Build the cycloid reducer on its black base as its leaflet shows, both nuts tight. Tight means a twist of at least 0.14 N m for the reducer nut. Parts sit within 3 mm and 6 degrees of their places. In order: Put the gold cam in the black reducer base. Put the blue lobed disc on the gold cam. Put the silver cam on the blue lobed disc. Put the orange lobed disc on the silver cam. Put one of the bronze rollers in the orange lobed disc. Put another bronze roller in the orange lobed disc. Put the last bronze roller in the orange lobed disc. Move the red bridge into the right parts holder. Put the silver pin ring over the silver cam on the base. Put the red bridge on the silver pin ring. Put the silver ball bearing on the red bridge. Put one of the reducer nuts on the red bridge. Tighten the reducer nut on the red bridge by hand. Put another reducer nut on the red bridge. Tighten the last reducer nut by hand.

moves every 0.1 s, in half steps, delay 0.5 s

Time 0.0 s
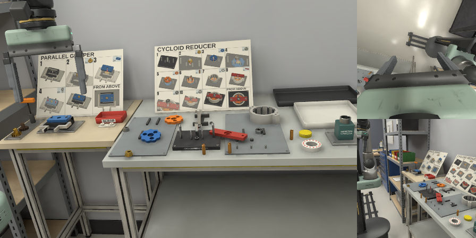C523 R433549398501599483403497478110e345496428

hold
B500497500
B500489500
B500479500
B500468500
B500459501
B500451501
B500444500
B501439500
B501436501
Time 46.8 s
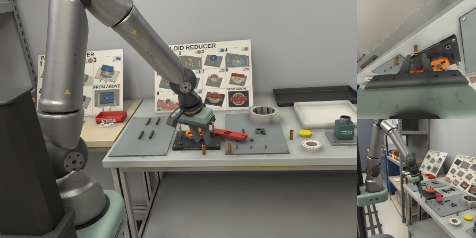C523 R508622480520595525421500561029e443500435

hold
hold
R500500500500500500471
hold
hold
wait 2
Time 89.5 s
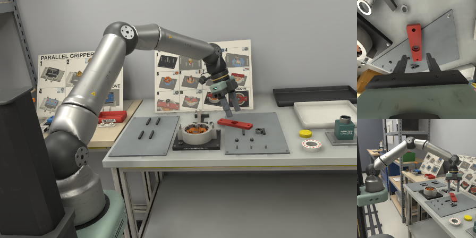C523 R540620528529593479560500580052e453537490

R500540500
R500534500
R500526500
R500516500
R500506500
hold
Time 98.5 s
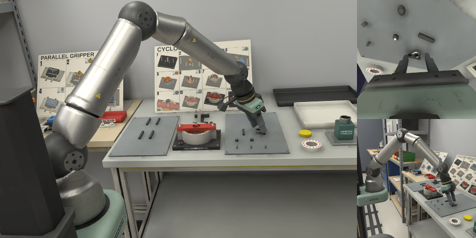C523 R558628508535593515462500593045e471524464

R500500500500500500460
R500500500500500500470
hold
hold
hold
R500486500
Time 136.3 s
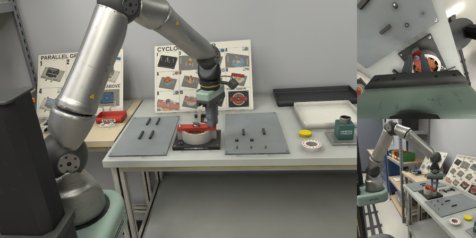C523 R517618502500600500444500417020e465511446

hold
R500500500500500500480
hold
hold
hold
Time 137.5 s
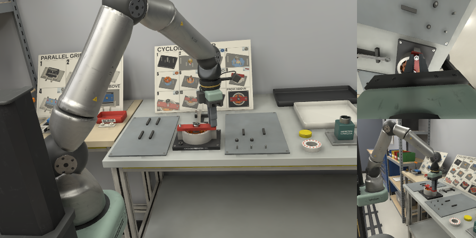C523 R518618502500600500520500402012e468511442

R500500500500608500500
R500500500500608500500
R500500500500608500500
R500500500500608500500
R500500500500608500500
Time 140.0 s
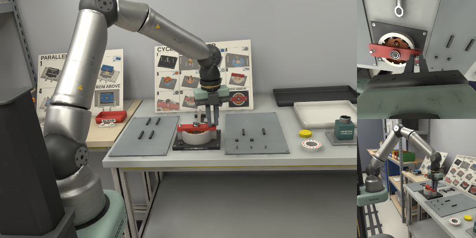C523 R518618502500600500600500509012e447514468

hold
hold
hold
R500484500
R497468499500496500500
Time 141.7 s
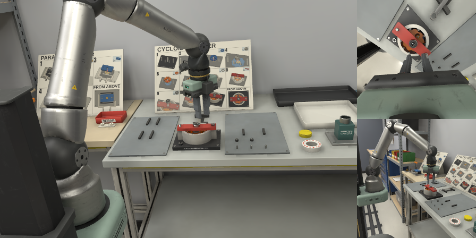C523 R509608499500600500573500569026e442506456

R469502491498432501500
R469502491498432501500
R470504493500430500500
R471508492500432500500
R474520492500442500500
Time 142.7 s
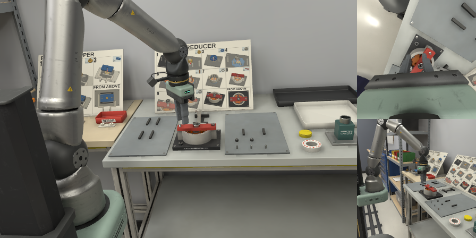C523 R493609495500600500456500590029e437500443

hold
hold
R500522500
R500544500
R500552500
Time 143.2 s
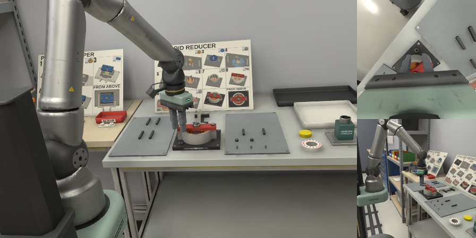C523 R489616493500600501433500574029e438501444

R499548498
R500534500500500500500
R500522500
hold
hold
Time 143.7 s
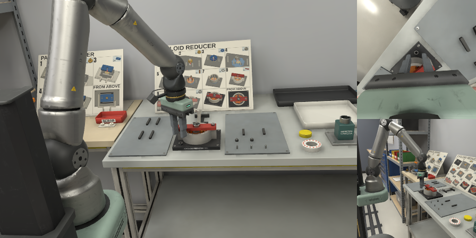C523 R489622493500600500433500574029e440502447

hold
hold
R500500500500500500471
hold
hold
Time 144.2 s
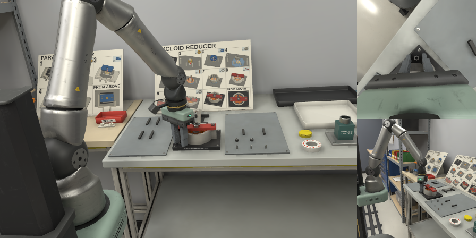C523 R489629493500600500433500574029e443504452

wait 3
R500480500
R500458500
R500432500
R501416502500496500500
R500432504500472500500
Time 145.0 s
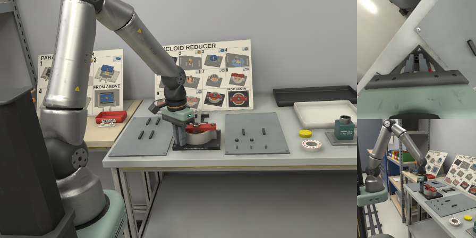C523 R489629493500600500433500574012e443504452

R500460507498446501500
R502480511498434501500
R500490512500432500500
R500496512500432500500
R500498512500432500500
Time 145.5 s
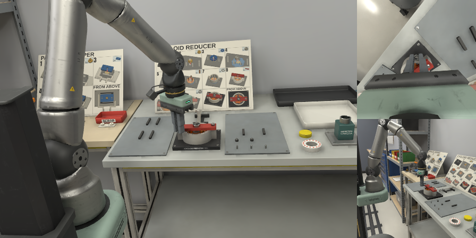C523 R489615493500600501432500573012e438501443

R500498512500432500500
R502498511500432500500
R502500511500432500500
R502500511500432500500
R500500512502432499500
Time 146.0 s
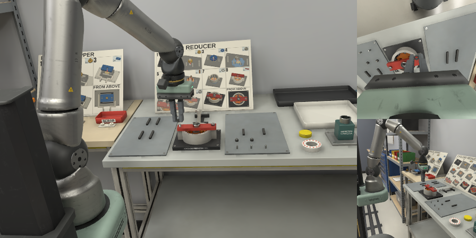C523 R489609496500600500402500522012e438500441

R500500512502432499500
R499500510500432500500
R500502512500432500500
R502502511500432500500
R500502512500432500500
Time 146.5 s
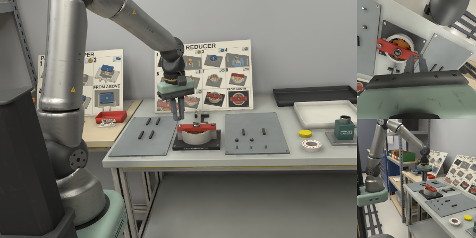C523 R489609499499600500410499457012e440501442

R500504512500432500500
R501508509500434500500
R501514509500438500500
R501520509500444500500
R501520506500466500500
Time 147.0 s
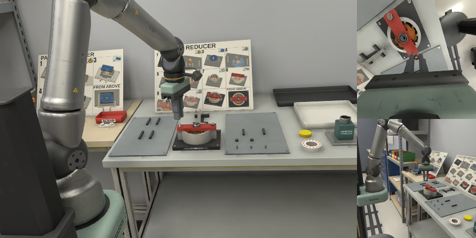C523 R489609502500600500455500411012e442501443

R498514501
R497508499
hold
R500500500500500500500
hold
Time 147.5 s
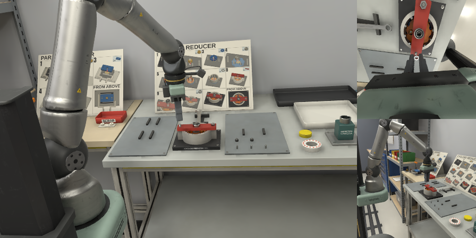C523 R489611505500600500510500400012e445503445

R500500500
R501504502
R501508502
R500508500
R499508498
R502506499
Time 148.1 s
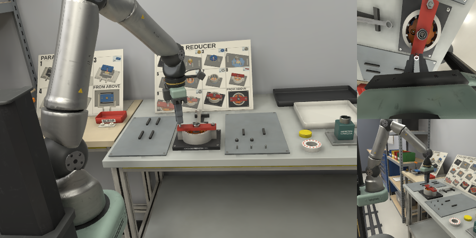C523 R489614505500600500519500402012e446503446

R503506501
R500504500
hold
hold
R501502502500546500500
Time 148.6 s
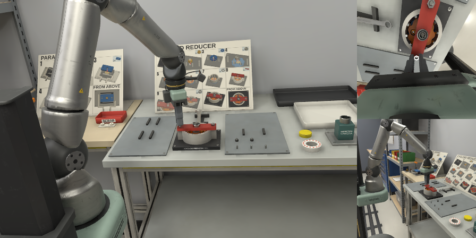C523 R489616505500600500519500402012e447504446

R501502502500592500500
R501502502501608497500
R501502502499608498500
R501502502500610500500
R501502502502610499500
R501502502500610500500
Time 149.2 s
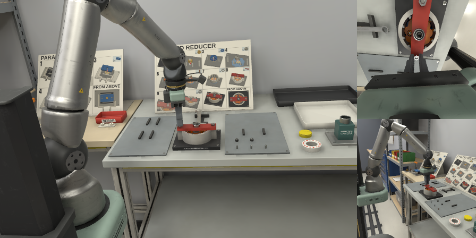C523 R489616505499600500505500400012e447504447

R501502502500608500500
R501502502499608498500
R501502502499610498500
R501502502502610499500
R501502502502610499500
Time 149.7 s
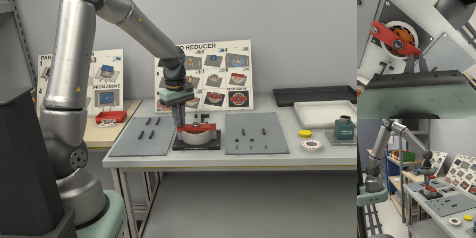C523 R489616505500600500411500454012e443504450

R501502502500610500500
R501502502500608500500
R501502502499610498500
R503502501499610498500
R503502501500608500500
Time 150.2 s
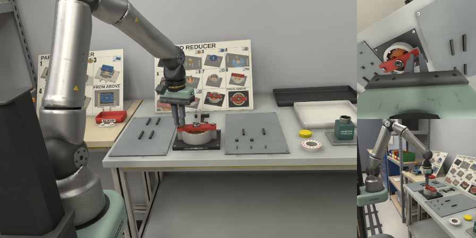C523 R489617505500600500416500554012e439504453

R503502501502608499500
R503502501501610497500
R503502501499610498500
R503502501500608500500e474510526
R503502501500608500500
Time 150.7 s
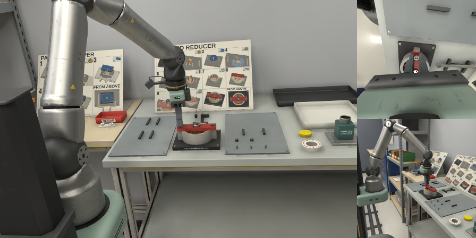C523 R489617505499600499504501600012e435505456

R503502501499610498500
R503502501499602498500
R503500501499566498500
R502500499499526498500
hold
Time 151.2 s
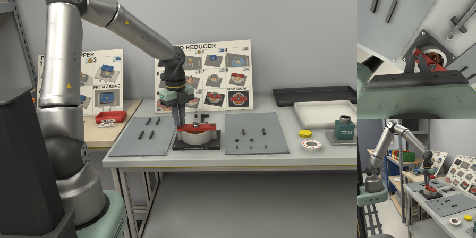C523 R489617505499600500588501547012e430507461

R502500499500500500510
R502500499500500500508
hold
hold
R498502501500492500500
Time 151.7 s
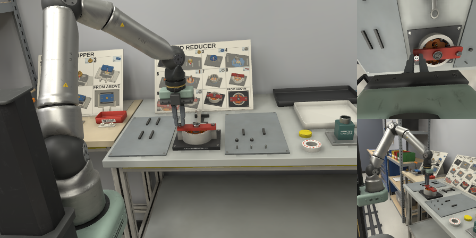C523 R489617505500600499599500487012e425509466

R498502501500454500500
R500500500500412500500
R502498499500394500500
R501500502500392500500
R500500500500392500500
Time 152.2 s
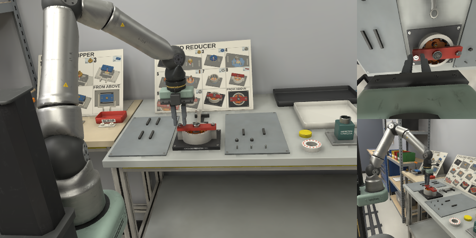C523 R490617505500600499599500487020e425509466

R500500500500390500500
R500500500501390502500
R500500500501392502500
R500500500500392500500
R500500500500392500500
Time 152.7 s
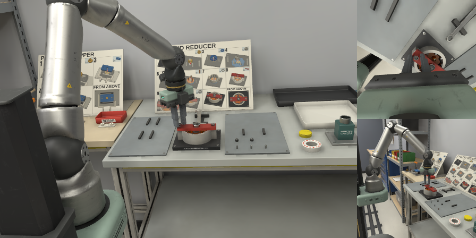C523 R490617505500600499574500567020e430507461

R500500500500392500500
R502500499500392500500
R500500500500392500500
R500500500500392500500
R500500500500392500500
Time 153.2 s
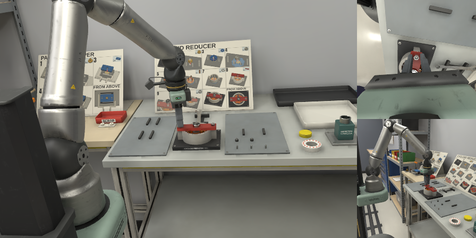C523 R489617505500600500478500598020e435505456

R500500500500392500500
R500500500500390500500
R500500500500392500500
R500500500500392500500
R500500500500392500500
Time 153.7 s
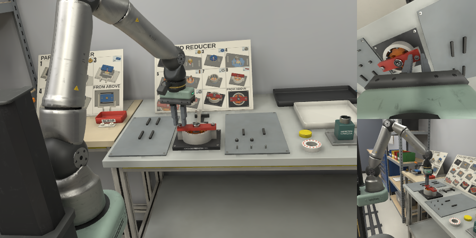C523 R490617505500600500408500540020e440504452

R500500500500392500500
R500500500500392500500
R500500500500390500500
R500500500500396500500
R500500500500416500500
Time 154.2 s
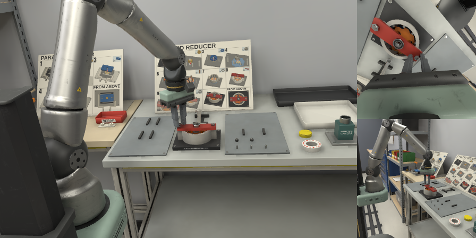C523 R490617505500600500419500441020e444504449

R500500500500438500500
R500500500500468500500
R500500500
hold
R500500500500500500480
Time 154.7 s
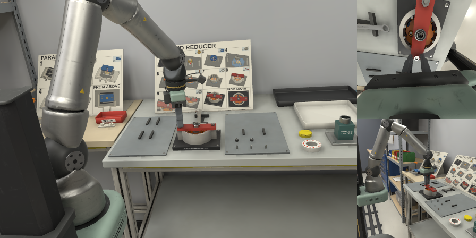C523 R490617505500600499518500402020e447504447

R500500500
hold
hold
hold
hold
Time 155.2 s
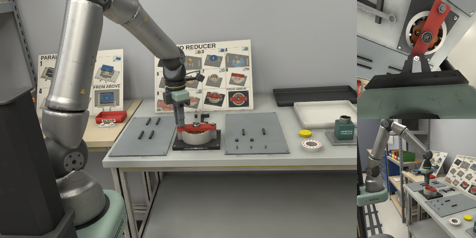C523 R490617505500600499538499407016e448504446

R500500500500546500500
R500500500500594500500
R500500500500608500500
R500500500500608500500
R500500500500608500500
R501500502500608500500
R501500502500608500500
R501500502499608498500
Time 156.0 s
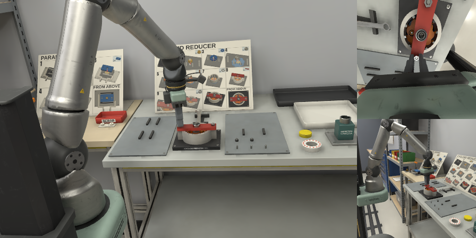C523 R490617505500600499503499400012e447504447

R501500502499610498500
R501500502502610499500
R501500502502608499500e481502514
R501500502500608500500
R501500502500608500500
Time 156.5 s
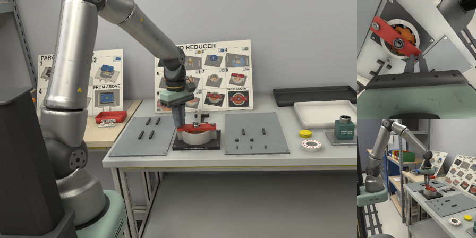C523 R489617505499600500416499446012e444504449

R501500502500608500500
R501500502499608498500
R503500501499608498500
R503500501502610499500
R503500501502610499500
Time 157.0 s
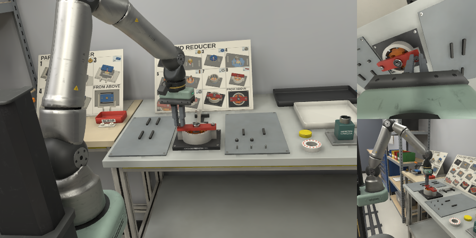C523 R489617505499600500412500547012e439504453

R503500501499608498500
R503500501499608498500
R503500501500608500500
R503500501500608500500
R502500499499608498500
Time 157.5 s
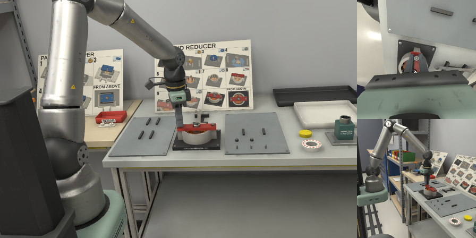C523 R489617505499600500496500600012e435505456

R502500499499606498500
R502500499499586498500
R502500499499560498500
R502500499500532500500
R502500499500510500510
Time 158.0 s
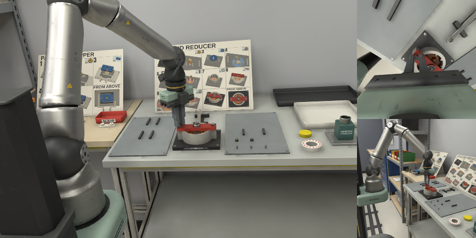C523 R489617505499600500584501554012e430507461

R502500499499502498508
R500500500
hold
R500500500500492500500
R500500500500452500500
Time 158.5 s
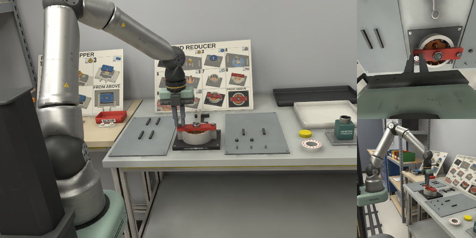C523 R489617505499600500599501487012e426509466

R500500500500412500500
R500500500501394502500
R500500500501392502500
R500500500500392500500
R500500500500392500500
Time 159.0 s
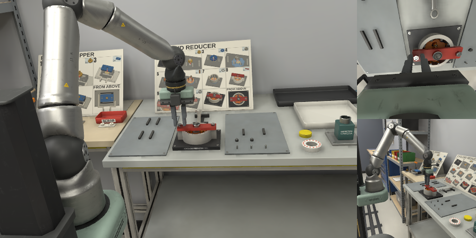C523 R490617505500600499599500489020e425509466

R500500500500392500500
R500498500500392500500
R500500500500392500500
R500500500500392500500
R500500500500392500500
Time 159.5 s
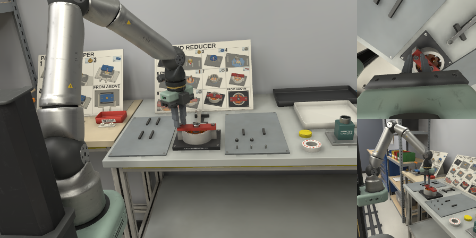C523 R490617505500600500574500567020e432506460

R500500500498392501500
R500500500498392501500
R500500500500392500500
R500500500500392500500
R500500500500392500500
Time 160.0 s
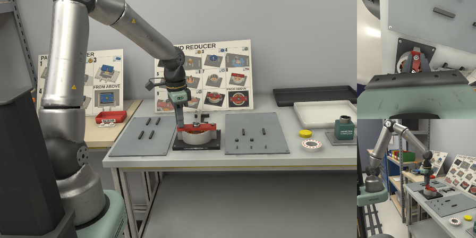C523 R490617505500600500479500598020e437505455

R500500500500390500500
R500500500500392500500
R500500500500392500500
R500500500500390500500
R500500500500392500500
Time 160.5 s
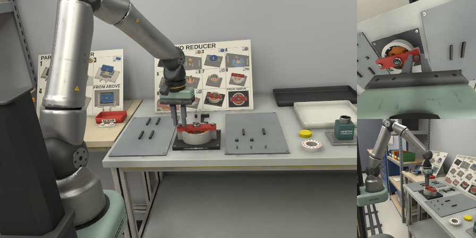C523 R489617505500600500402500520020e441504452

R500500500500392500500
R499500498498392501500
R500500500498396501500
R501500502500414500500
R500500500500440500500
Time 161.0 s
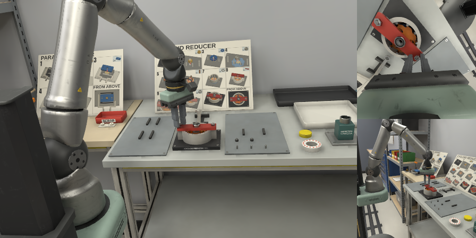C523 R489617505500600500434500425020e445504449

R500500500501468502500
hold
hold
hold
R500500500500500500480
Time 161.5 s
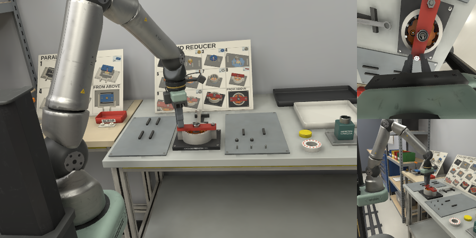C523 R490617505500600499525499403020e448504446

hold
hold
R500500500
hold
hold
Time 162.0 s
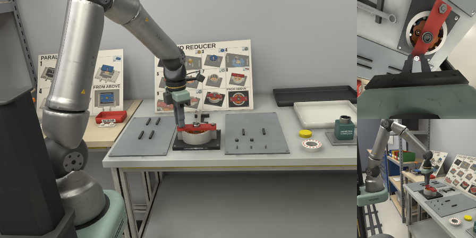C523 R490617505499600500538500408020e449504446

R500500500499548498500
R500500500499594498500
R500500500500606500500
R500500500500608500500e481500514
R498500501500610500500
R499500503500608500500
R499500503500608500500
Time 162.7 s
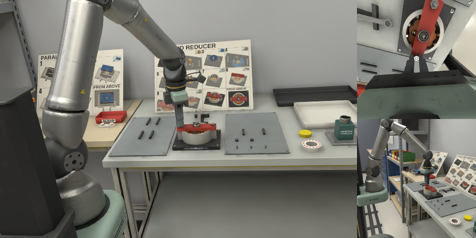C523 R490617505500600500514500401012e448504446

R501500502499608498500
R501500502500608500500
R501500502502608499500
R501500502502608499500
R502500503500610500500
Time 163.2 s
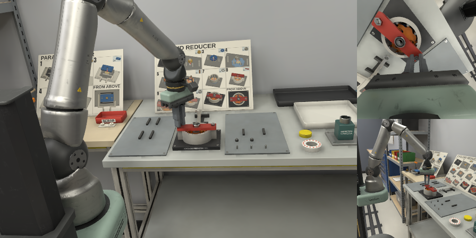C523 R489617505499600500422499438012e444504449

R502500503500610500500
R502500503501608497500
R502500503501608497500
R504500502500608500500
R504500502500608500500
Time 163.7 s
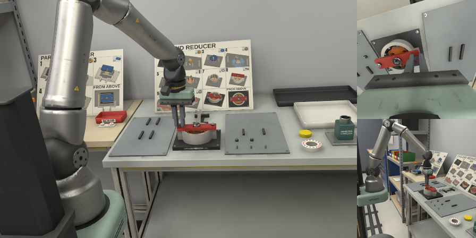C523 R489617505499600500407500537012e440504452

R503500501501608497500
R503500501501608497500
R503500501500608500500
R503500501500610500500
R503500501499608498500e473508524
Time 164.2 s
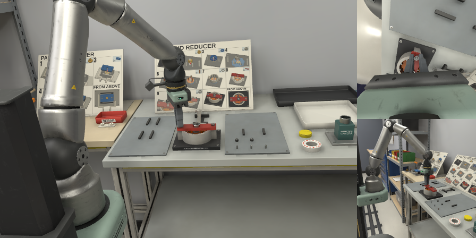C523 R489617505499600499485500599012e436505456

R502500499499608498500
R502500499499606498500
R502500499499586498500
R502500499499560498500
R502500499500532500500
